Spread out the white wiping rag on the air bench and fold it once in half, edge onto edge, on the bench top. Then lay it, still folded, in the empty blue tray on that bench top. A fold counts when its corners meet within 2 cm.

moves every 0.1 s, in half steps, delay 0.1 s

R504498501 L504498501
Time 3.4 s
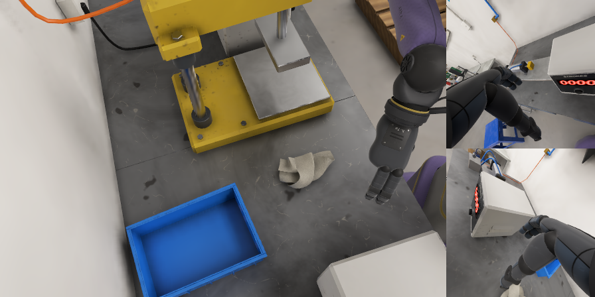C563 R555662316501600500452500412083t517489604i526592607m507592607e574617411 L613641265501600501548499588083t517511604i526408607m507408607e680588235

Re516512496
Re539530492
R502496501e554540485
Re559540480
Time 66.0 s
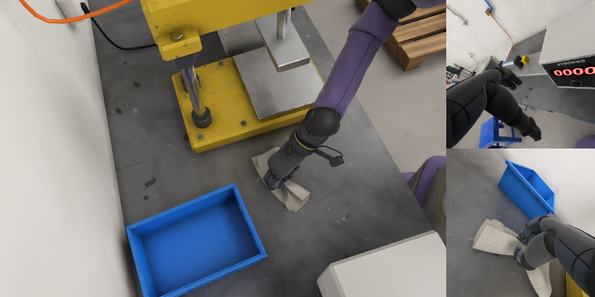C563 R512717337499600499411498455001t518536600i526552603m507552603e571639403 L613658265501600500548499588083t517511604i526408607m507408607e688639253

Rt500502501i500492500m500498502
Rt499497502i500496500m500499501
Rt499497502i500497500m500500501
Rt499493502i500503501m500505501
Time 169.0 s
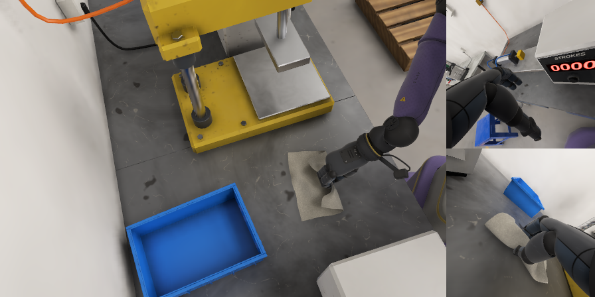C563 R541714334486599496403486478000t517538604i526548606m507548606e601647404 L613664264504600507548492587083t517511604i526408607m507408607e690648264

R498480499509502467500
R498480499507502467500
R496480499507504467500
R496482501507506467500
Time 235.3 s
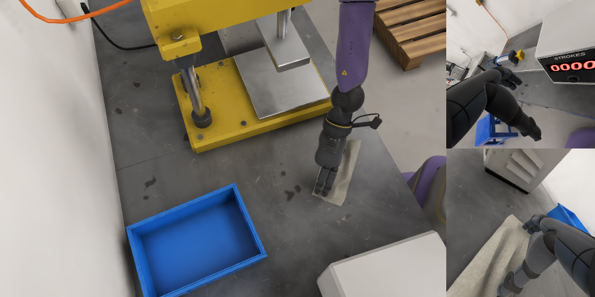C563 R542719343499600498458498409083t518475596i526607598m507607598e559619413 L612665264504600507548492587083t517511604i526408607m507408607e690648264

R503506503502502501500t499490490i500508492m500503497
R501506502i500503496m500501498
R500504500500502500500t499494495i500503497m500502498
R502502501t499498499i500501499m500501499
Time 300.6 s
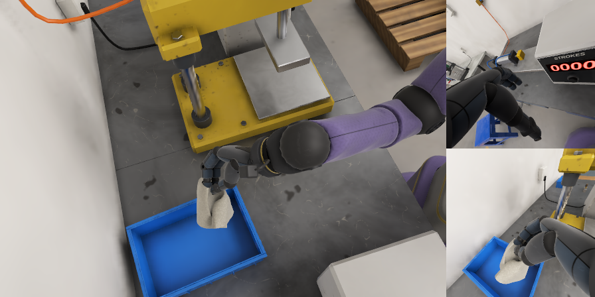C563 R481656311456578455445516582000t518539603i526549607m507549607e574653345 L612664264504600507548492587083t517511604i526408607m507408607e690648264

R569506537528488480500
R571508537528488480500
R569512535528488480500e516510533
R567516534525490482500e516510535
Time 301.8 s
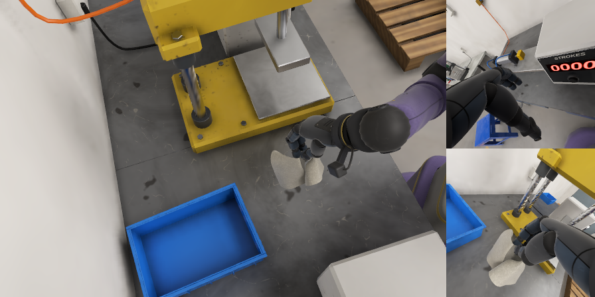C563 R524672333487599492436498577000t518540602i526549607m507549607e597660367 L612665264504600507548492587083t517511604i526408607m507408607e690648264

R562534531512500493500e548498538
R560534530512500493500
R561534528514498493500
R557532527514498495500
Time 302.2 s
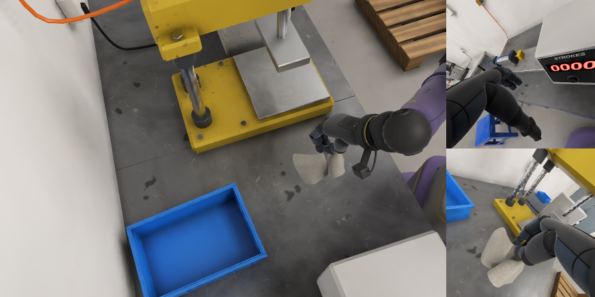C563 R537680340492600501435494576000t518540602i526549607m507549607e608659374 L612664264504600507548492587083t517511604i526408607m507408607e690648265

R537518518
R514506508502500499500
hold
hold
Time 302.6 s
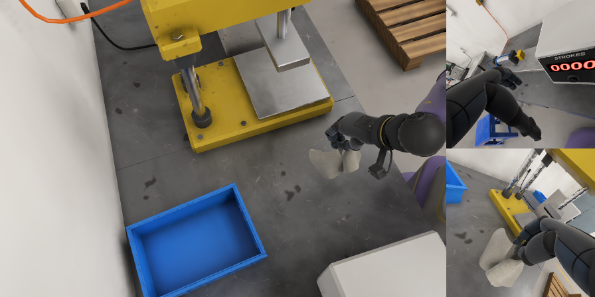C563 R543684343494600506435491575000t518540602i526549607m507549607e612658377 L612665264504600507548492587083t517511604i526408607m507408607e690648265

R500496500
hold
hold
hold
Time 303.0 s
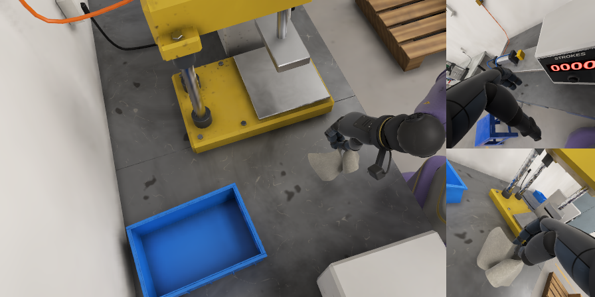C563 R543684343494600507435491575000t518540602i526549607m507549607e612659377 L612665264504600507548492587083t517511604i526408607m507408607e690648264

hold
hold
hold
hold
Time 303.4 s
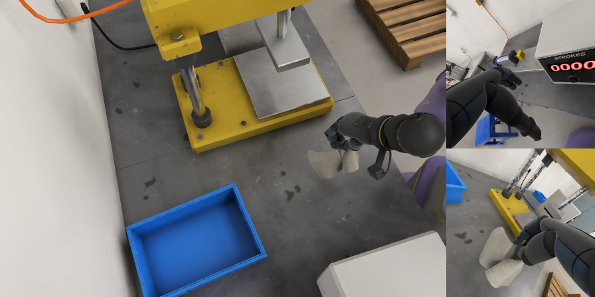C563 R543684343494600507435491575000t518540602i526549607m507549607e612659377 L612665264504600507548492587083t517511604i526408607m507408607e690648264

hold
hold
hold
hold
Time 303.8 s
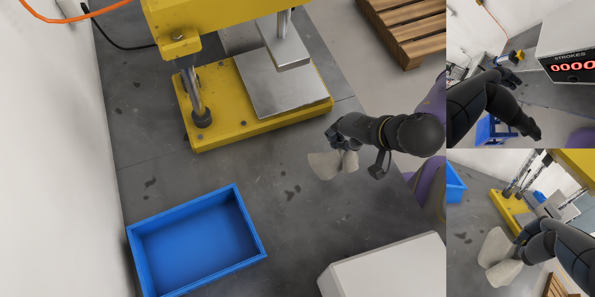C563 R543684343494600507435491575000t518540602i526549607m507549607e612659377 L612665264504600507548492587083t517511604i526408607m507408607e690648265

hold
hold
hold
hold
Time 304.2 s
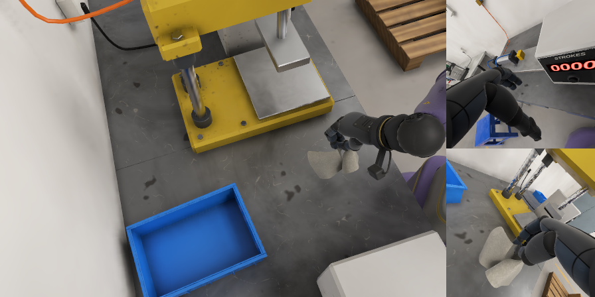C563 R543684343494600507435491575000t518540602i526549607m507549607e612659377 L612665264504600507548492587083t517511604i526408607m507408607e690648265

R501522502
R499548502
R493550504497500497500
R484540506495500497500e488500505
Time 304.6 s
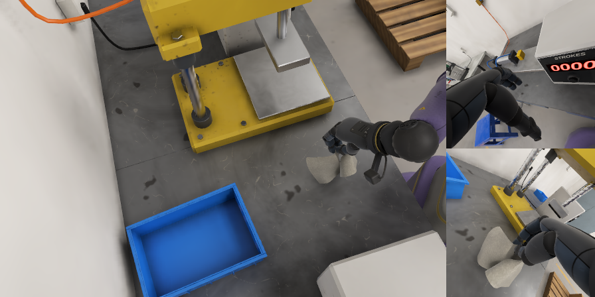C563 R542692343495600506435492575000t518540602i526549607m507549607e613658377 L612665264504600507548492587083t517511604i526408607m507408607e690648265

R476534506495500497500
R471530509495500495500
R469526506493500494500e469500508
R468524502493500496500e457498515
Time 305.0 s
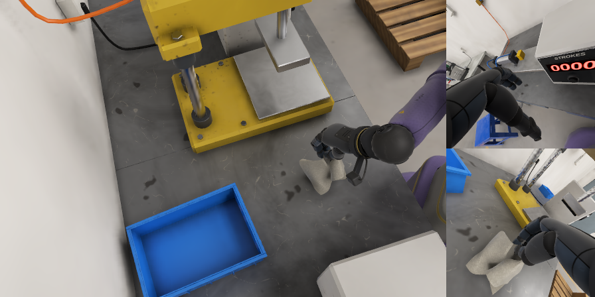C563 R536699344499600502434498575000t518540602i526549607m507549607e608659378 L612665264504600507548492587083t517511604i526408607m507408607e690648265

R468520498497504497500e448498509
R465516491499508498500e448500494
R464510486498512499500e454502478
R465508484500514500500e463504467
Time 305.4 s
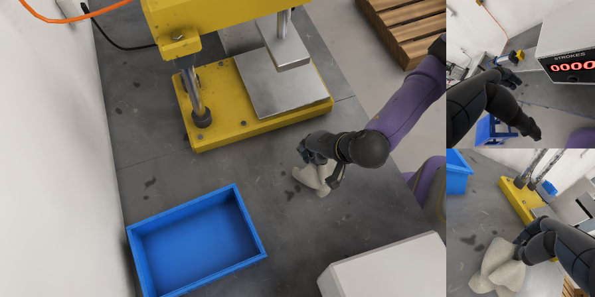C563 R528704342500600500439501579000t518540602i526549607m507549607e597658377 L612665264504600507548492587083t517511604i526408607m507408607e690648265

R465506483500512500500
R467504483500510500500
R480500491499508502500
R495498497
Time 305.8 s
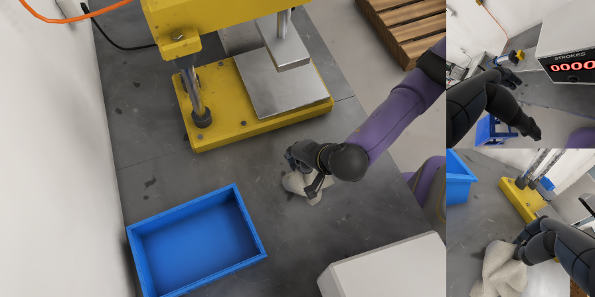C563 R521706339500600500445500584000t518540602i526549607m507549607e591659370 L612665264504600507548492587083t517511604i526408607m507408607e690648264

hold
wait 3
R502498501
R502500501
hold
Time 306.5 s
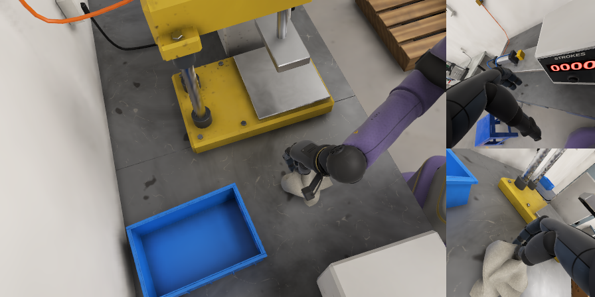C563 R521706339500600500445500584000t518540602i526549607m507549607e591659370 L612665264504600507548492587083t517511604i526408607m507408607e690648265

hold
hold
R496510509
R489522518e486496513
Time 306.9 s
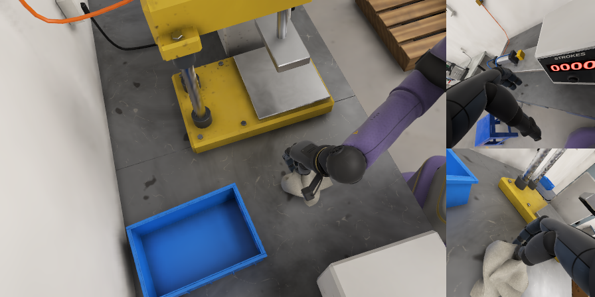C563 R520707339500600500445500584000t518540602i526549607m507549607e591659370 L612665264504600507548492587083t517511604i526408607m507408607e690648265

R486526521e481494516
R487526519t504527483
R493514513t502517491i500483489m500492495
Rt500495501i500500497m500504499
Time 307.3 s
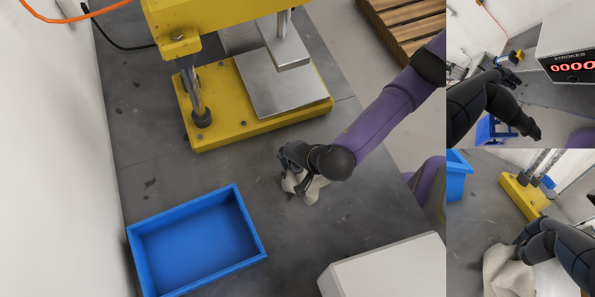C563 R517713343500600500445500584000t518540602i526549607m507549607e588658372 L612664264504600507548492587083t517511604i526408607m507408607e690648265

Rt499479503i500512500m500513500
Rt499476503i500514500m500514500
Rt499480502
Rt499492501i500504500m500504500
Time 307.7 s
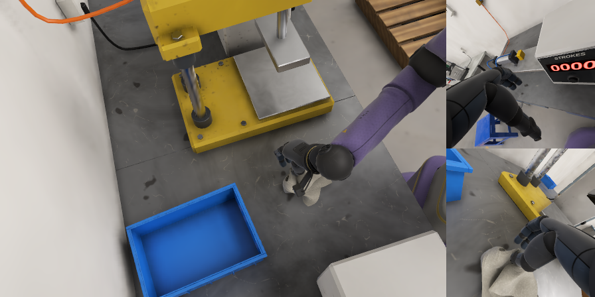C563 R517712343500600500445500584028t517519605i526563606m507563606e588658373 L612665264504600507548492587083t517511604i526408607m507408607e690648265

Rt500498500
hold
Rt500501500
R502494501
R502470501
R504444501500498500500
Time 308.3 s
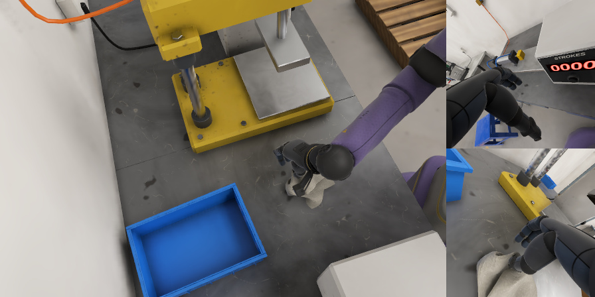C563 R517712343500600500445500584030t517517606i526563606m507563606e588658373 L612665264504600507548492587083t517511604i526408607m507408607e690648265

R507440506500494500500
R510450509500488500500
R513468512500476500500
R515484514500468500500
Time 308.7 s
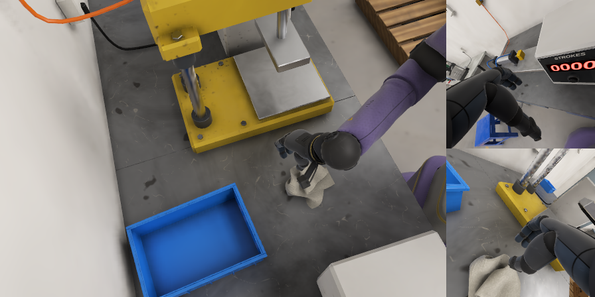C563 R519700344500600499439501580030t517517606i526563606m507563606e590657379 L612665264504600507548492587083t517511604i526408607m507408607e690648265

R516492517500464500500
R518494517500462500500e510480563
R520494518500462500500e510476565
R520494520500464500500e511474561
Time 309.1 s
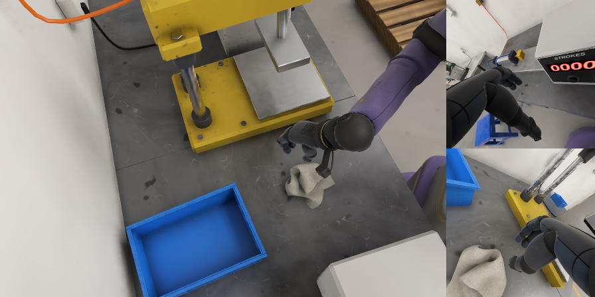C563 R522699348500600500420500560030t517517606i526563606m507563606e593653392 L612665264504600507548492587083t517511604i526408607m507408607e690648265

R520494518500464500500e511472559
R520494518500462500500e509468558
R520496518500462500500e507464558
R518496519500464500500e504462557
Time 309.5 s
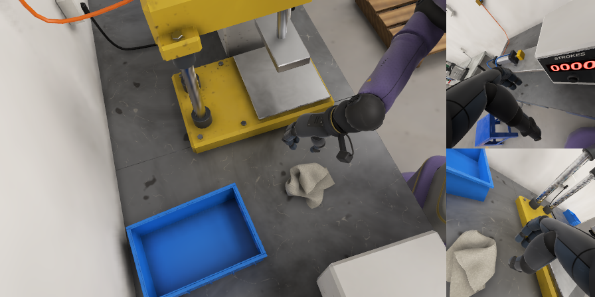C563 R526698352501600500406500535030t517517606i526563606m507563606e595646405 L612665264504600507548492587083t517511604i526408607m507408607e690648265

R518494519500464500500e502458554
R518494517500464500500e501456552
R520494518500464500500e497452549
R520494518500462500500e495450548
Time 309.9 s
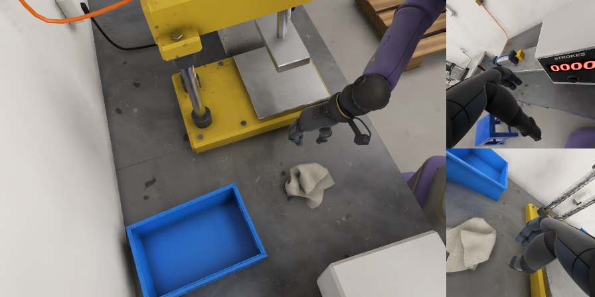C563 R530698355501600500400501507030t517517606i526563606m507563606e595636416 L612664264504600507548492587083t517511604i526408607m507408607e690648264

R520494518500462500500e492448545
R518496517500466500500e490450539
R511496511498480499500
R505496505498492499500
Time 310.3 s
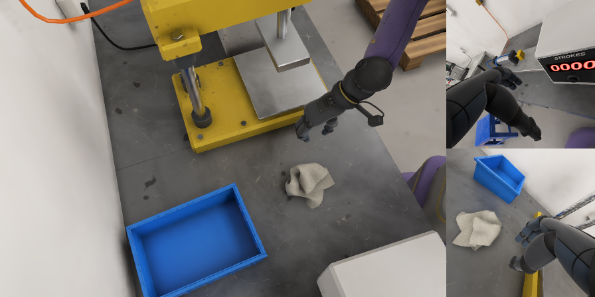C563 R533697359501600500402501481030t517517606i526563606m507563606e594627424 L612664264504600507548492587083t517511604i526408607m507408607e690648264

hold
hold
R489506479502488499500t500505500i500495500m500495500
R474512456505474495500
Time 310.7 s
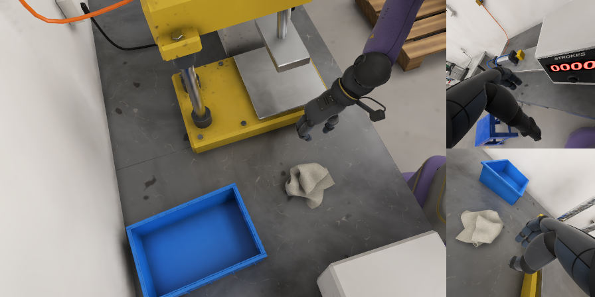C563 R533697359501600500402501479030t517518606i526563606m507563606e591627424 L612665264504600507548492587083t517511604i526408607m507408607e690648264

R467514446506468491500t500505500i500495500m500495500
R467514446504468491500t500504500i500495500m500495500
R467514446504468491500t500504499i500497499m500499500
R468514448504468491500t501516495i500489496m500494498e406480457
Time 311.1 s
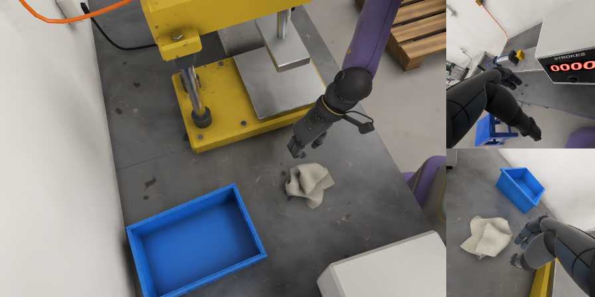C563 R526702347507600505410508456017t517524606i526556606m507556606e571625417 L612665264504600507548492587083t517511604i526408607m507408607e690648264

R468512448504468491500t500506499i500496499m500498500
R468512448504468493500t501514495i500489496m500495498
R471516453504470493500t499493503i500503502m500503502
R475520460504474493500
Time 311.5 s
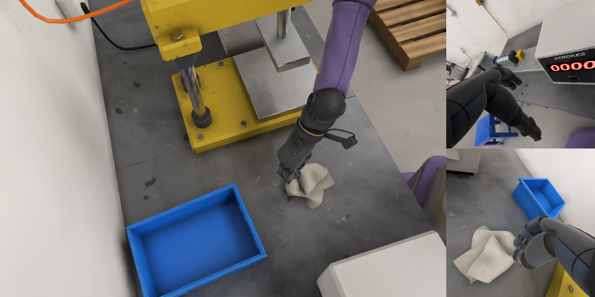C563 R518706336511599511424515436000t518536602i526550604m507550604e553621406 L612665264504600507548492587083t517511604i526408607m507408607e690648264

R485526477503484497500t499490503i500505502m500505502
R496532493
R502538499
R502536501
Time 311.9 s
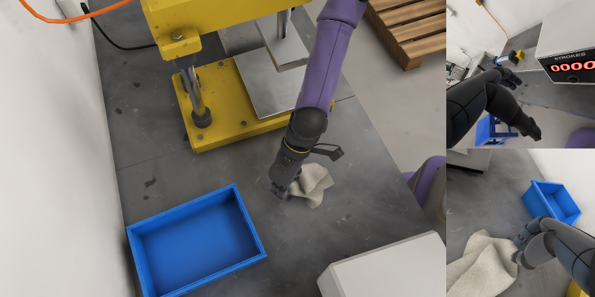C563 R515713332513598514432519429013t516526606i526555607m507555607e551626399 L612664264504600507548492587083t517511604i526408607m507408607e690648264

R502520501
hold
hold
hold
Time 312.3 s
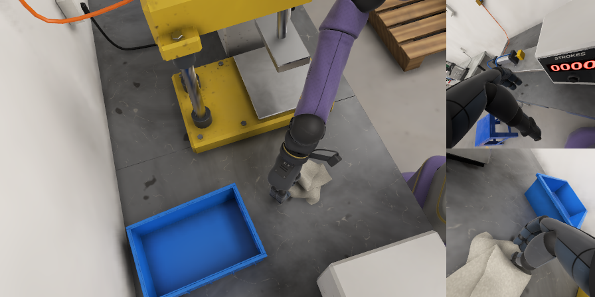C563 R515716331512598513432518429013t517526606i526554606m507554606e552627398 L612665264504600507548492587083t517511604i526408607m507408607e690648264

hold
R509500506497500503500t500495500i500506500m500505500
R511500511494500507500t500493500i500508500m500506500
R513500514494500507500t500489499i500512500m500508500
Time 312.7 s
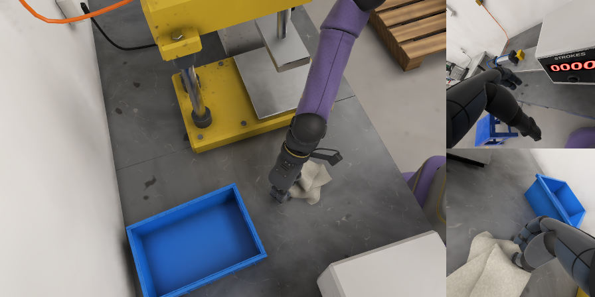C563 R516716332510599511431515429020t517522606i526558606m507558606e554628400 L612665264504600507548492587083t517511604i526408607m507408607e690648264

R511500511495498505500
R511500511495498505500t500491500i500514500m500508501
R511500511t500495501i500513500
R510500511497500503500t500493500i500517499m500508500
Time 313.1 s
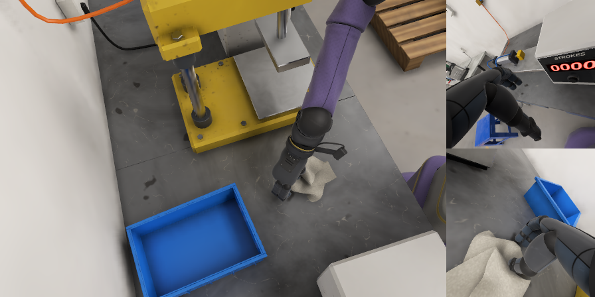C563 R517716334506600507432510428040t516512605i526567606m507567606e557628403 L612665264504600507548492587083t517511604i526408607m507408607e690648264

R510500509t500496500i500515499
R510500509499500502500t500492500i500518498m500507500
R510498509499498502500i500516499
Rm500501501
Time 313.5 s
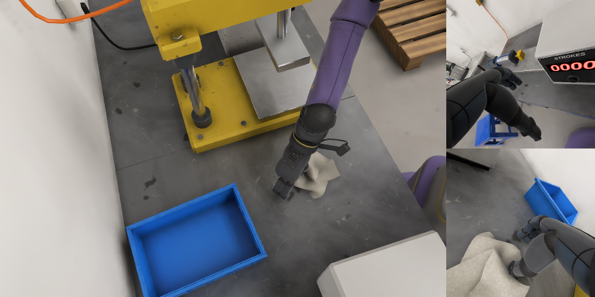C563 R519717336504600506432507427060t516505606i526580606m507580606e559628405 L612665264504600507548492587083t517511604i526408607m507408607e690648264

hold
Ri500507499
Ri500506499
R504496501498500501500t500501500i500499500m500494501
R504480501495500505500t501510500i500493501m500495501
R504464501492498508500t501522499i500484500m500491501
